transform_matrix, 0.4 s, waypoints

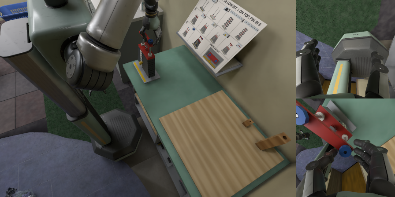R 428 90 1153, 1 -2 -100, 73 -69 2, 41, tips 0 -30 145, 23 28 147, 0 29 147, -23 28 147. L -22 364 471, -17 -12 -98, 96 -25 -13, 126, tips 0 76 145, 23 -74 147, 0 -74 147, -23 -74 147. Base. Camera 95 -561 1701, 23 45 -86, 91 -42 2
right matrix: 0.687 0.727 0.010 0.428 0.727 -0.686 -0.020 0.090 -0.008 0.021 -1.000 1.153; gripper: 0.041; thumb: 0.000 -0.030 0.145; index: 0.023 0.028 0.147; middle: 0.000 0.029 0.147; ring: -0.023 0.028 0.147
left matrix: 0.227 0.959 -0.167 -0.022 0.961 -0.249 -0.123 0.364 -0.160 -0.133 -0.978 0.471; gripper: 0.126; thumb: 0.000 0.076 0.145; index: 0.023 -0.074 0.147; middle: 0.000 -0.074 0.147; ring: -0.023 -0.074 0.147
base: 0.000 0.000 0.000

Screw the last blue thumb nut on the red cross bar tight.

right matrix: 0.134 0.991 0.015 0.428 0.991 -0.134 -0.006 0.090 -0.003 0.016 -1.000 1.153; gripper: 0.026; thumb: 0.000 -0.023 0.145; index: 0.023 0.020 0.147; middle: 0.000 0.020 0.147; ring: -0.023 0.020 0.147
left matrix: 0.226 0.959 -0.168 -0.022 0.961 -0.248 -0.123 0.364 -0.160 -0.134 -0.978 0.471
